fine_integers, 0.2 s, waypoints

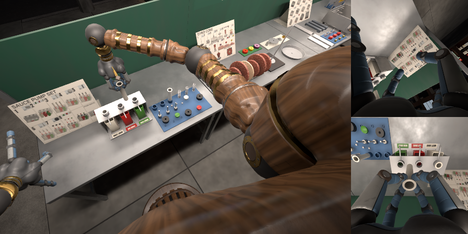R 758 -39 1145, 0 -1 -100, 68 74 -1, 22, tips 0 -21 177, 21 0 178, 1 20 178, -20 0 178. L 570 440 1081, 75 2 -66, -3 100 0, 57, tips 0 39 179, 146 0 158, 0 -38 179, -145 0 158. Base. Camera 97 -29 1773, 45 -25 -86, -48 -88 0
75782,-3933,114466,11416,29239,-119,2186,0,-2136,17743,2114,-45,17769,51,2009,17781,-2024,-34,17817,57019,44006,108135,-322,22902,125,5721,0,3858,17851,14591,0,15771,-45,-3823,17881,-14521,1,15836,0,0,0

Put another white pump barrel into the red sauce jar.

75916,35,113974,11490,29180,0,703,0,-1352,17330,809,-3,17078,31,771,17099,-712,-9,17107,57010,44001,108152,-320,22900,116,5769,0,3878,17859,14590,0,15790,-44,-3855,17892,-14649,1,15788,1,5,1
